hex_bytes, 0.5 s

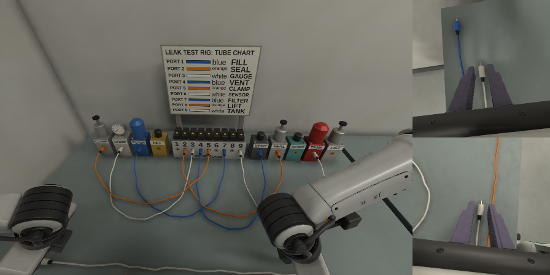R 255 474 125, 54 84 -2, -4 0 -100, 24. L -392 474 153, -54 84 3, 5 0 100, 24. Base. Head 0 38. Camera 518, 0 62 79, 100 0 0

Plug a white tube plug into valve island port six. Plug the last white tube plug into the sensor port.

7957E68A97E9807819CEF7977F888A8138067E1CFB800800800800800
